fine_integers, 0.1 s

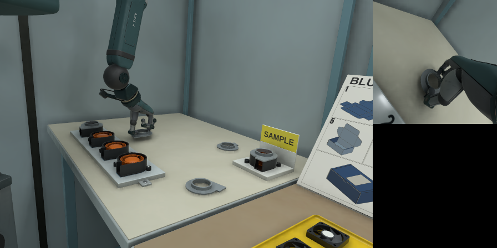R 449 -129 13, 2 -1 -100, 94 -35 2, 26, tips 16 19 106, 16 76 107, 6 43 66. Base. Camera -354 -562 286, 92 31 -24, 33 -94 5
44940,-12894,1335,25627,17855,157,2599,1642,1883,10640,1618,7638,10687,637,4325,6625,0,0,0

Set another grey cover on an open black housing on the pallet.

44587,-12685,4827,25632,17861,153,1116,1650,2578,10536,1693,7058,10553,636,4324,6423,-2,-2,1
